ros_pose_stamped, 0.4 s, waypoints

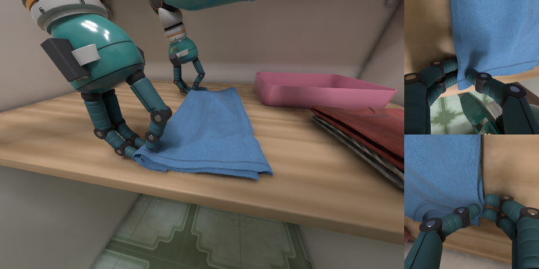R 645 -215 827, 4 -33 -94, 57 78 -26, 5, tips 0 3 139, 12 26 147, -12 24 147. L 359 -36 824, -20 -28 -94, -55 -76 34, 8, tips 0 0 140, 12 -26 146, -12 -26 146. Base. Head -24 32. Camera 179 -36 944, 78 -34 -53, -41 -91 0
right_pose: {position: {x: 0.6446, y: -0.2154, z: 0.8268}, orientation: {x: 0.290, y: 0.942, z: -0.157, w: 0.068}}
right_gripper: {position: 0.0050}
right_thumb: {thumb_x: 0.0000, thumb_y: 0.0029, thumb_z: 0.1394}
right_index: {index_x: 0.0115, index_y: 0.0258, index_z: 0.1466}
right_middle: {middle_x: -0.0115, middle_y: 0.0241, middle_z: 0.1467}
left_pose: {position: {x: 0.3592, y: -0.0359, z: 0.8243}, orientation: {x: 0.937, y: -0.305, z: -0.051, w: 0.164}}
left_gripper: {position: 0.0084}
left_thumb: {thumb_x: 0.0000, thumb_y: -0.0003, thumb_z: 0.1398}
left_index: {index_x: 0.0115, index_y: -0.0257, index_z: 0.1465}
left_middle: {middle_x: -0.0115, middle_y: -0.0259, middle_z: 0.1465}
base: {forward: 0.0000, left: 0.0000, turn_left: 0.000}
head: {pan: -0.418, tilt: 0.557}

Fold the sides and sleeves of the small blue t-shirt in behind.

right_pose: {position: {x: 0.6465, y: -0.2135, z: 0.8273}, orientation: {x: 0.289, y: 0.942, z: -0.156, w: 0.069}}
right_thumb: {thumb_x: 0.0000, thumb_y: 0.0034, thumb_z: 0.1396}
right_index: {index_x: 0.0115, index_y: 0.0260, index_z: 0.1465}
right_middle: {middle_x: -0.0115, middle_y: 0.0262, middle_z: 0.1467}
left_pose: {position: {x: 0.3607, y: -0.0338, z: 0.8244}, orientation: {x: 0.937, y: -0.305, z: -0.051, w: 0.164}}
left_gripper: {position: 0.0093}
left_thumb: {thumb_x: 0.0000, thumb_y: -0.0005, thumb_z: 0.1397}
left_index: {index_x: 0.0115, index_y: -0.0252, index_z: 0.1463}
left_middle: {middle_x: -0.0115, middle_y: -0.0283, middle_z: 0.1466}
base: {forward: -0.0004, left: -0.0003, turn_left: 0.000}
head: {pan: -0.415, tilt: 0.557}
